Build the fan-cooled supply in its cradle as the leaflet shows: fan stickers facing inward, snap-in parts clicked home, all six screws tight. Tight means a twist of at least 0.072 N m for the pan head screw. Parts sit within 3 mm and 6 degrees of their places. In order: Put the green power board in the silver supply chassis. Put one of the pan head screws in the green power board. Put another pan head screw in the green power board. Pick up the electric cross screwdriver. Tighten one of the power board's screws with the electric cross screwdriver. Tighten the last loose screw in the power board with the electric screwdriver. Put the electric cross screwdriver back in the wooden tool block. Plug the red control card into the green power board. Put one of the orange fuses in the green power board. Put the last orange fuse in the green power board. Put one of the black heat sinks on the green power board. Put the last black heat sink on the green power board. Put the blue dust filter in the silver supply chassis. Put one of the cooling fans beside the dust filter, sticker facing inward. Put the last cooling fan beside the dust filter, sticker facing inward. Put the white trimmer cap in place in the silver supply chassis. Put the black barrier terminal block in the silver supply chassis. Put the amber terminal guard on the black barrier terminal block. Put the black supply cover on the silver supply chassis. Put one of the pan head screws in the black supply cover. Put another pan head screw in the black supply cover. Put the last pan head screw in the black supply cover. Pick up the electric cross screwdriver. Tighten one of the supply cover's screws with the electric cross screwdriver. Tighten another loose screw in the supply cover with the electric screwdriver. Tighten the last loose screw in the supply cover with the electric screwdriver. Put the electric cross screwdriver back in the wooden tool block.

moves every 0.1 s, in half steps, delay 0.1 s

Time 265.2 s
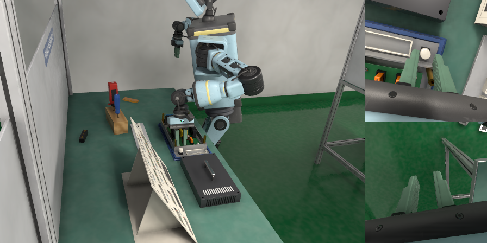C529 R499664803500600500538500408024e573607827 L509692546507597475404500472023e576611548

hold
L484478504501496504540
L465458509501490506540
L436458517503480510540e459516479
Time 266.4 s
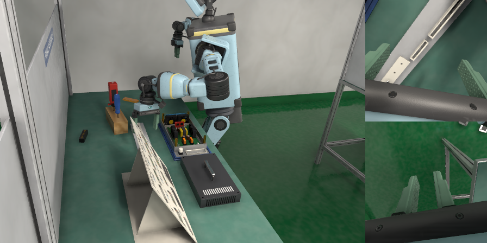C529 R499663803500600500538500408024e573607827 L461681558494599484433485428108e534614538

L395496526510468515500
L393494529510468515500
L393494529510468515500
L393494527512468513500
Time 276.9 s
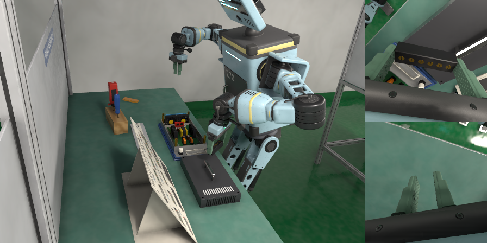C529 R501663708500600500572500431024e558607760 L541681528496599515432508427089e599607473

L452542580507554512500e401510517
L450540577508550515500e408514523
L454544572506546514500
L466544553505536512500
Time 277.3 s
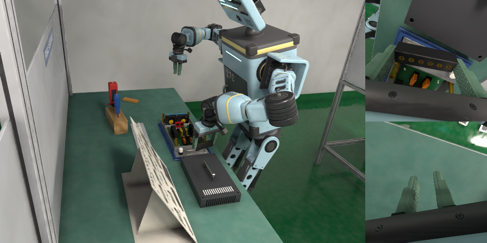C529 R501664708500600500572500431024e558607760 L531690545494597522409504458089e578610478

L475538535504524507500
L487522515501512504500
L496506505
L500500500
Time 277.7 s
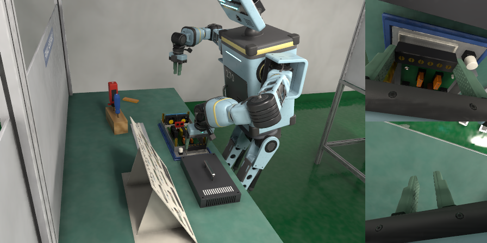C529 R500664708500600500572500431024e558607760 L527697551493597525404500473089e573613481

hold
hold
L501506498
L501512496499500498500
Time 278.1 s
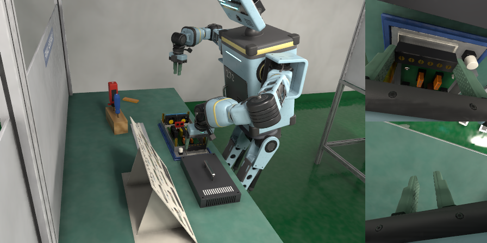C529 R500664708500600500572500431024e559607760 L527697551493597524404500473089e573613481

L501510496
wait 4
L500500500
L499500502
hold
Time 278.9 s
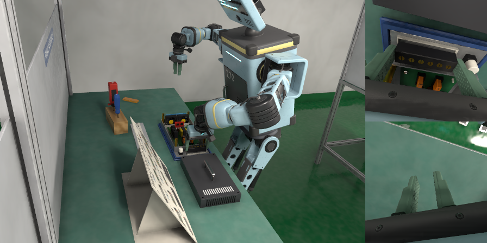C529 R501664708500600500572500431024e559607760 L527699551494597524404501473089e572614481

hold
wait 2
L500502500
L500506500500498500500
L500508500
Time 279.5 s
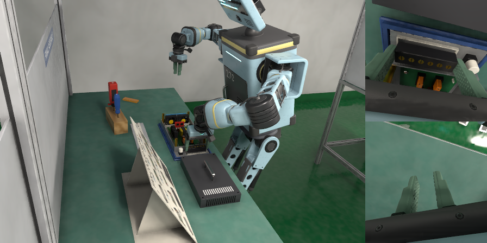C529 R501664708500600500572500431024e559607760 L527699551494597524404501472089e572614481

L500508500
L500510500
L500512500
L500510500
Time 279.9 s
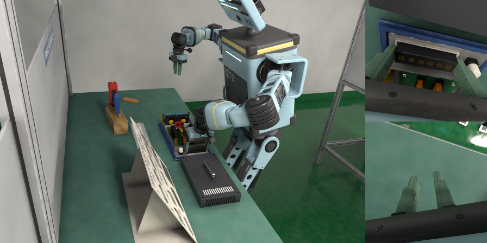C529 R501664708500600500572500431024e558607760 L527701551494597524404501472089e572615481

L500510500
L500510500500500500500
hold
hold
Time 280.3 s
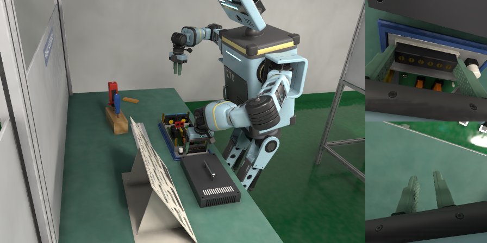C529 R501664708500600500572500431024e558607760 L527701551493597525404501472089e572615481

L500506500498500499514
L500502500498500499507
L498498501
hold
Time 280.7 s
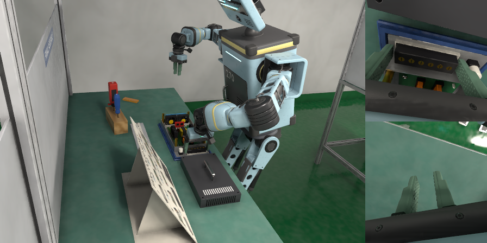C529 R500664708500600500572500431024e558607760 L527701551494597524404501472096e572615481

hold
hold
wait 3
R476510495500496500540 L500484500
R451522490500492500540 L503466497500498500500
